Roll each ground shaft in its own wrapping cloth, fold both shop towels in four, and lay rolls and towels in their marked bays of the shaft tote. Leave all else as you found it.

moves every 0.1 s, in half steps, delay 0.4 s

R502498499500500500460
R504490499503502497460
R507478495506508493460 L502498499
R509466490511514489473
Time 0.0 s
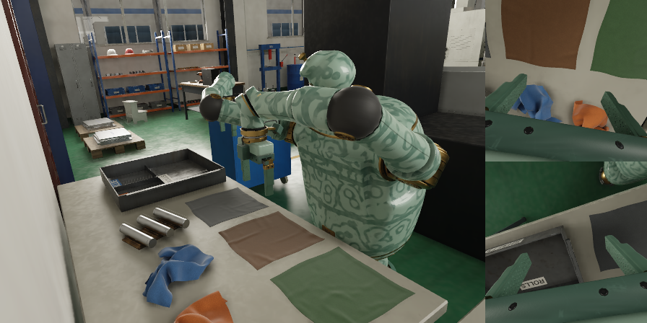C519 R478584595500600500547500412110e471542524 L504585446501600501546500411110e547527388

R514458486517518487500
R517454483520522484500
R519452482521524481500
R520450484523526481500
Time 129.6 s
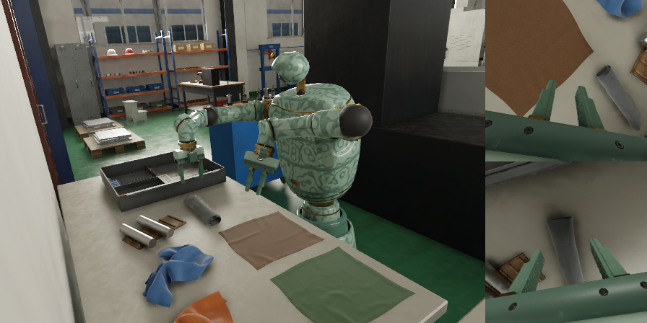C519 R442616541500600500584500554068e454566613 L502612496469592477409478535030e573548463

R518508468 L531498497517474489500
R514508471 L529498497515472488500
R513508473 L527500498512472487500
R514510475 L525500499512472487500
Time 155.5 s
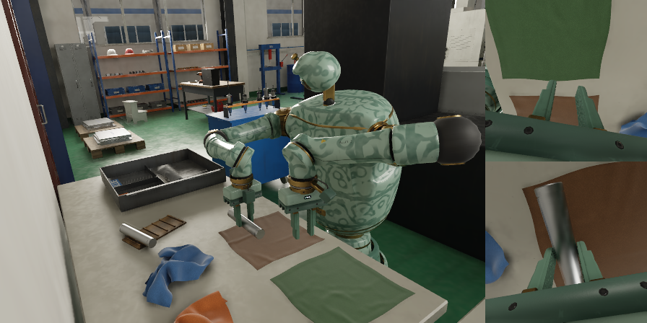C519 R496626471500600500584500554032e470576538 L534611427501600500404501470030e596544395

hold
hold
hold
hold
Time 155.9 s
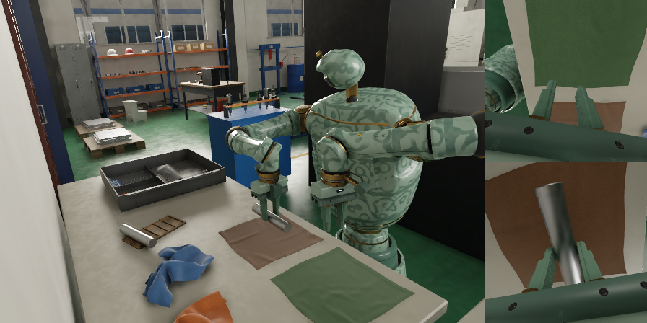C519 R515626476500600500584500554032e489576543 L553611432501600499405501470030e616544400

hold
hold
hold
hold
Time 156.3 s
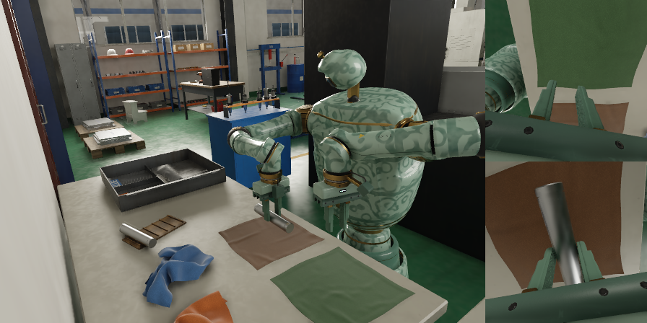C519 R515626476500600500584500554032e492576544 L554611432501600500405501470030e618544401

hold
R501502502
R500508500
R500514500
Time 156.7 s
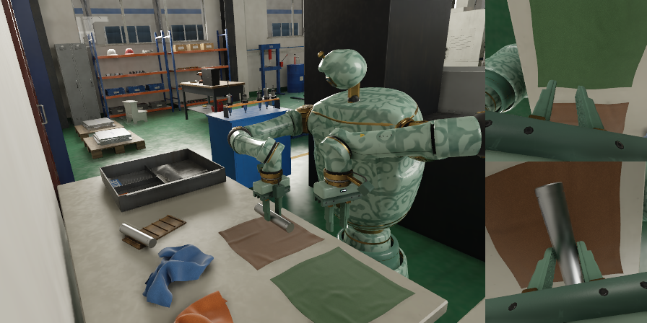C519 R516626476500600500584500554032e492576544 L554611432501600500405501470030e619544401

R503518501
R501522502
R501524502
R500524500500502500500
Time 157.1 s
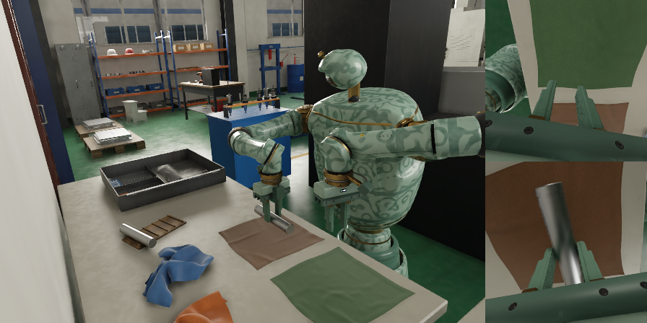C519 R515627476500600500584500554032e492577544 L554611432501600500405501470030e619544401

R503524501
R503522501
R503518501
R500512500
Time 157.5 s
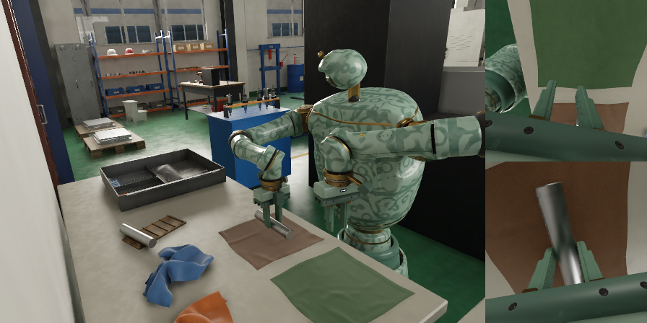C519 R516633476500600500584500554032e492580544 L554611432501600500405501470030e618544401

R500508500
hold
hold
hold
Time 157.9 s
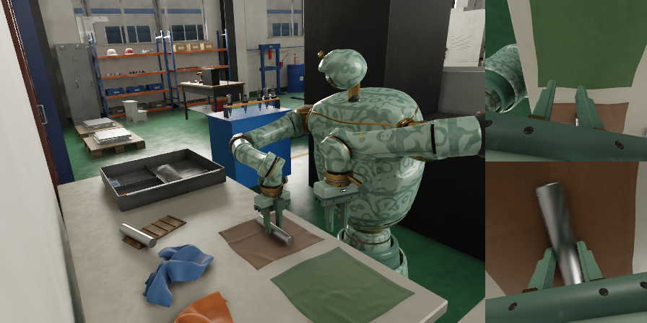C519 R516638476500600500584500554032e492584544 L554611432501600500405501470030e618544401

R500498500
hold
hold
hold
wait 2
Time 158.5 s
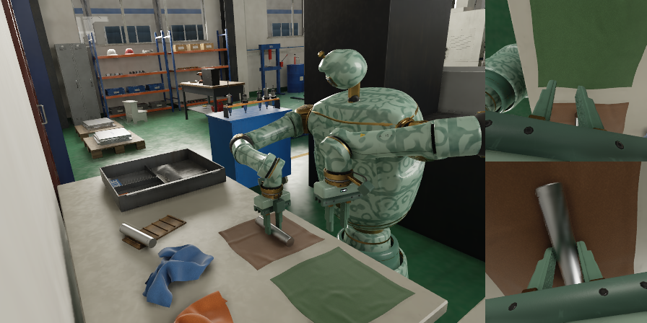C519 R515638476500600500584500554032e493584544 L554611432501600500405501470030e618544401

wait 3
R500498500500500500515
R500498500500500500513
hold
R503500501
hold
hold
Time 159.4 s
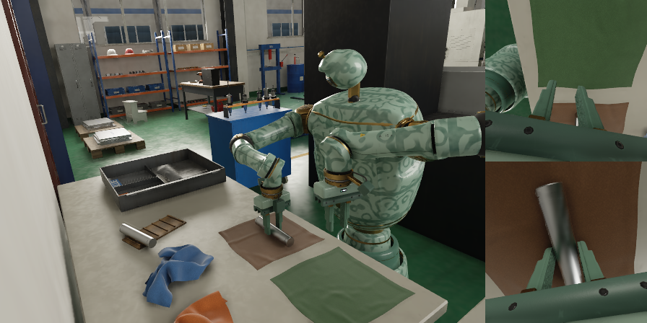C519 R515638476500600500584500554048e493584544 L554611432501600500405501470030e618544401

hold
R501488502 L499502509
R501474504 L496506519
R501460504 L493512531
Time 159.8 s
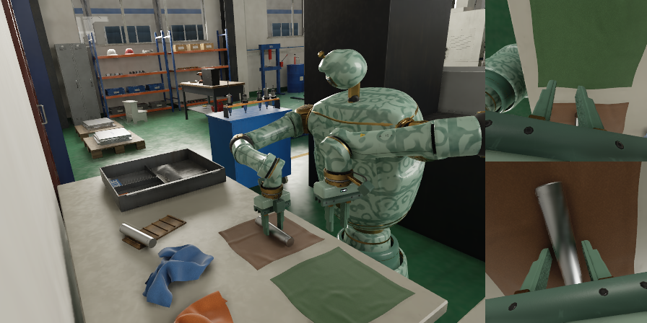C519 R516638476500600500584500554045e493584544 L554611432501600500405501470030e618544401

R501454502 L491516538
R501466504 L491518542500496500500
R502482512 L489520545500492500500
R507494525 L488524547500488500500
R512496538 L488526547501486502500
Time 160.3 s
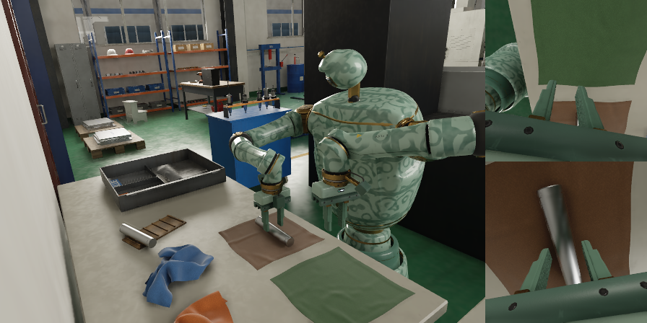C519 R516634476500600500584500554045e492581544 L553613435501600500405501470030e616544401

R517498549 L488528547501484502500
R517498556 L488526547501486502500
R516500554 L489528549500486500500
R516500547 L490530547500486500500
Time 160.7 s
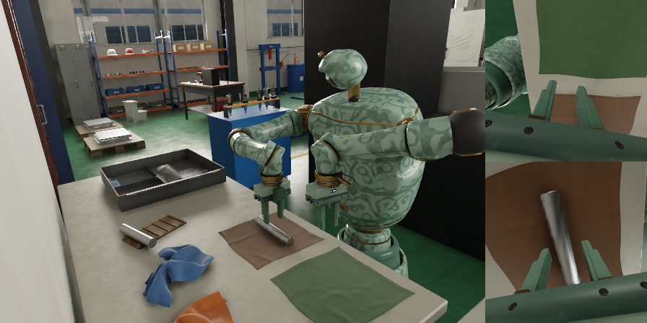C519 R516629478500600500584500554045e491579546 L551617444502600499406501465030e607543403

R515504544 L489532545500490500500
R512510538 L489532543501494502500
R511520534 L489532543501496502500
R512528532 L490532540500496500500
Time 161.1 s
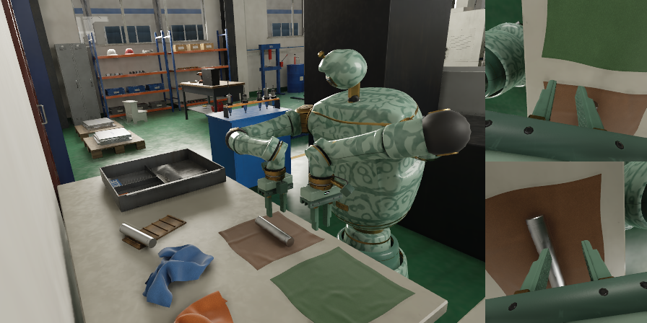C519 R520629489500600500584500554045e488580554 L548623454501600499411501455030e597544407

R509530529 L490530536500496500500
R507528525 L493526531501496502500
R507520519 L496520523
R507514512 L498512516
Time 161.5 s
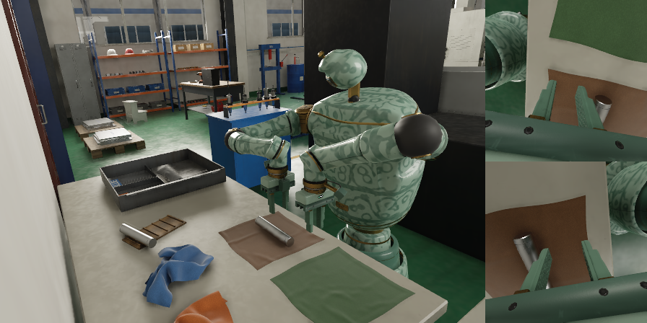C519 R522631497500600500584500554045e487582560 L546630464501600499413500450030e587546411

R502508506 L499506509
hold
hold
hold
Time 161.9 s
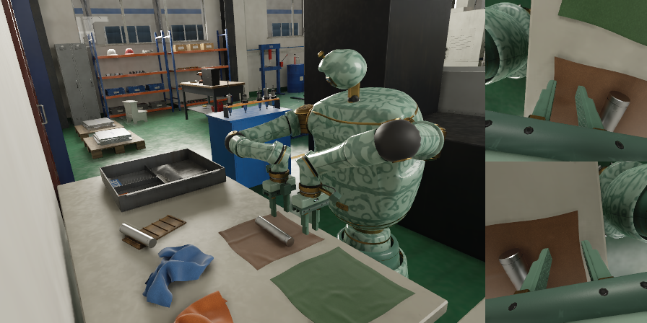C519 R524637502500600500584500554045e487586564 L544636470501600499415500448030e580549415

R500502500498500501479 L500502500500498500494
R500506500 L500506500
R500506500 L500508500
R499506498 L500508500
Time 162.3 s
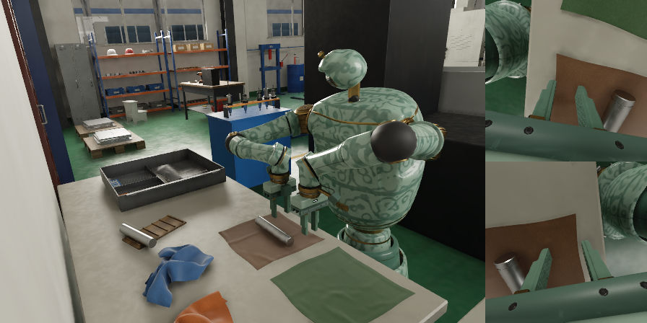C519 R524638503500600500584500554045e487587565 L544637471501600499415500448030e579550416

R499506498 L500508500
R500506500 L500508500
R498506501499500498500 L500508500
R497506499 L500508500
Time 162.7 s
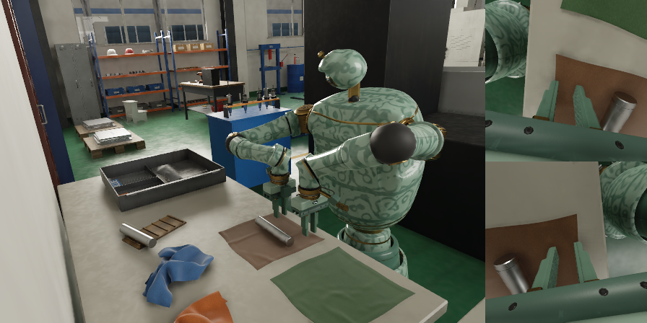C519 R524639503500600499584501554024e487587565 L544638471501600499415500447024e578551416

hold
R502500499
hold
hold
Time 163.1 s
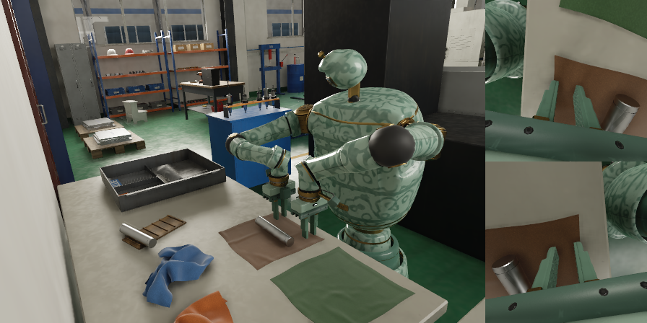C519 R523641502501600499585500553024e487588565 L543640471501600499415500447024e578552416

hold
R501502502 L501502502
R501504502
R500504500 L500504500
R500506500 L500504500
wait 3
R497504499500500500493 L497504499502500499493
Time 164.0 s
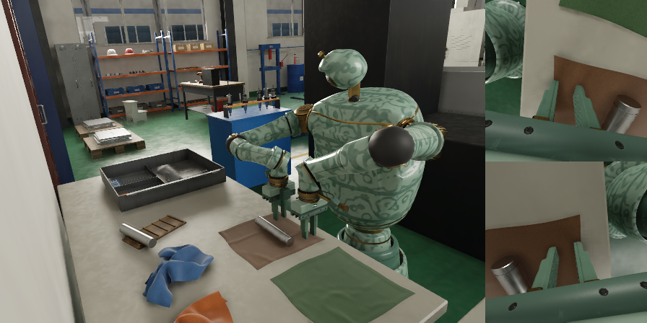C519 R523641502501600499584500554024e487589565 L543641471501600499415500447024e578553416

R495504498 L495504498
L497504497500500500500
R497504499501502502497 L497504497
R497504499501502502491
R499504498500500500500
R500504500500500500509
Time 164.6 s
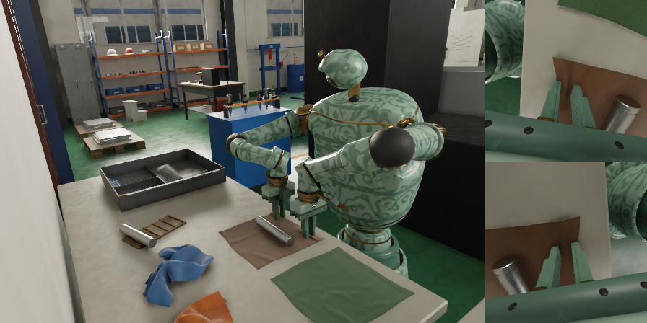C519 R523641502501600499584500554018e487589565 L543641471501600500415501447017e578553416

hold
hold
hold
R497504499500500500494 L497504497500500500493
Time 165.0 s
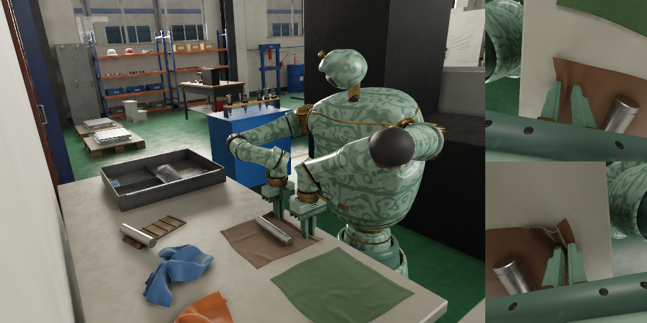C519 R523641502501600499584500554008e487589565 L543641471501600500415501447017e578553416

R495504498 L494504496
R495504498500500500497
hold
R497504499500500500504 L499504498
hold
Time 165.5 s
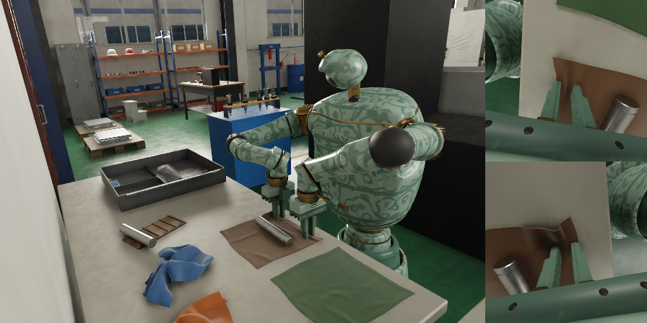C519 R523641502500600499585500553011e487589565 L543641470501600500415501447010e578553416

hold
hold
hold
R497504499500500500495 L497504497498500501495
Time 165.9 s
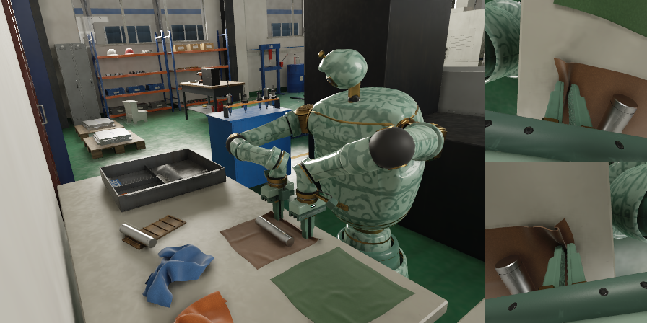C519 R522641501501600499584500554007e487588565 L542641470501600500415501447010e578553416

R495504498500500500495 L493504494498500501495
R495504498
hold
hold
hold
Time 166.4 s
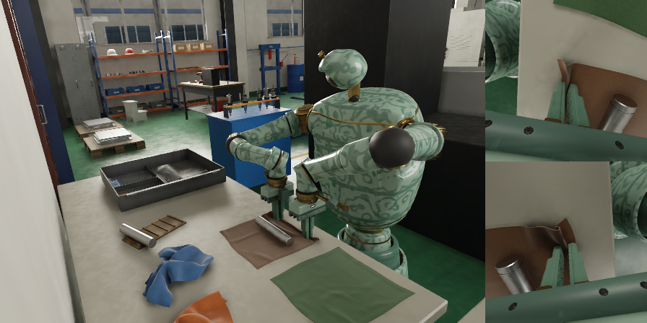C519 R522641501501600500584500554009e487588565 L542641470501600500415501447003e578553416

hold
R497500499 L499498498502500499500
R497492499502502499500 L497492497501500497500
R496482500503502497500 L496482495501500497500
R496476500505500496500 L497474497502500495500
R495472498505500492500 L497470497505500492500
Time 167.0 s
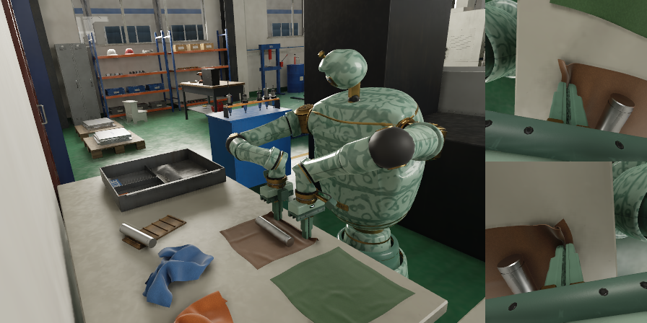C519 R522641501501600499584500554002e487588565 L541641470501600500415501447003e578553416

R492470495506500489500 L492470495508500488500
R489472494508500488500 L488472492508500486500
R488474492508500488500 L488474492508500486500
R486474491508500488500 L486474491508500488500
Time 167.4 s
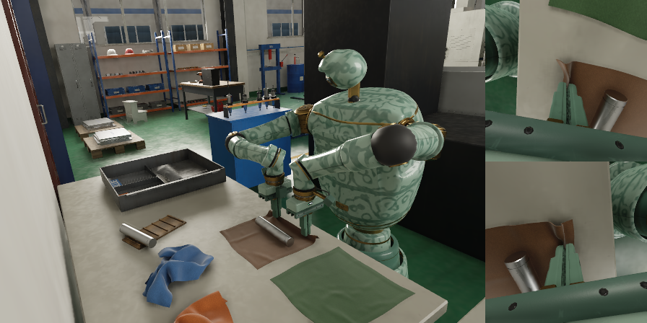C519 R521638501503600502585496553002e487586564 L541637469504600502415505447003e578552416

R483476489508500488500 L483476489508500488500
R480480488508500488500 L482480488508500486500
R479484489508500488500 L482484488506500487500
R479488489508500488500 L480488486506500489500
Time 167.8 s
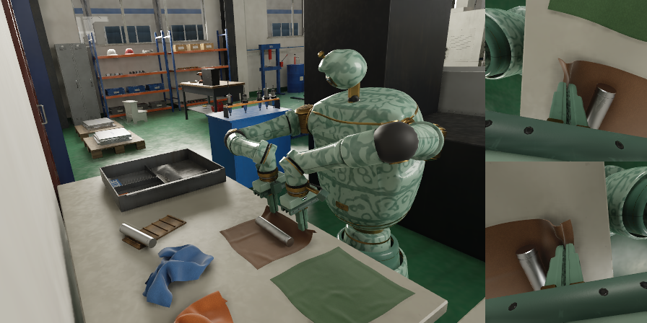C519 R518632499512599507584486553002e486583563 L538631467514599508416516448003e579550416

R478488487508500486500 L477490485508500488500
R477492485508500486500 L477492485508500486500
R475494486508500488500 L477494485508500486500
R478498487508500488500 L477498485508500486500
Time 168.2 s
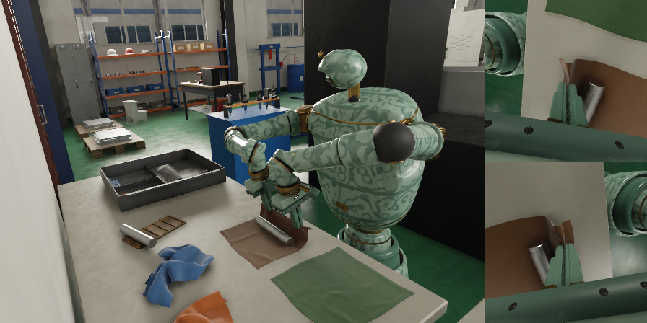C519 R514628497521597513582475552002e486580560 L534627465522597513418526449003e578550417

R478502487508500488500 L477502485508500488500
R477510485508500488500 L477508485508500488500
R478512487508500488500 L477512485508500486500e477538518
R480514488508500488500 L480516488508500486500e478554515
